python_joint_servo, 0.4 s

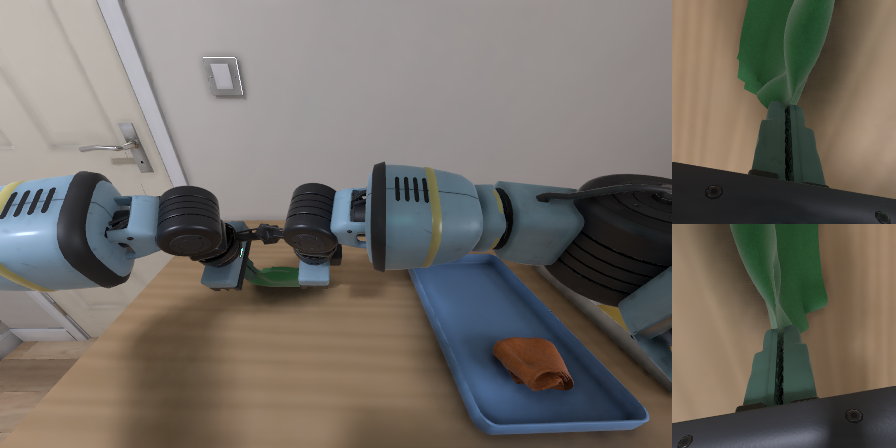R joints 138 8 -98 89 75 -77 -7, 594 41 843, 45 6 -89, 89 1 46, 2. L joints 141 43 -102 110 74 -71 -19, 593 180 839, 45 -5 -89, -89 -1 -45, 2. Torso joints 255. Base. Head 0 32. Camera 249 0 1177, 85 0 -53, 0 -100 0
right.servo_j([2.402, 0.135, -1.708, 1.555, 1.306, -1.340, -0.119])
right.gripper.move(0.002)
left.servo_j([2.452, 0.748, -1.784, 1.926, 1.299, -1.247, -0.332])
left.gripper.move(0.002)
torso.move(0.255)
base.move(0.000, 0.000, 0.000)
head.move(0.000, 0.559)

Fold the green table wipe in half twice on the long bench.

right.servo_j([2.374, 0.146, -1.772, 1.673, 1.230, -1.309, 0.014])
right.gripper.move(0.001)
left.servo_j([2.417, 0.782, -1.838, 2.043, 1.186, -1.218, -0.216])
left.gripper.move(0.000)
torso.move(0.253)
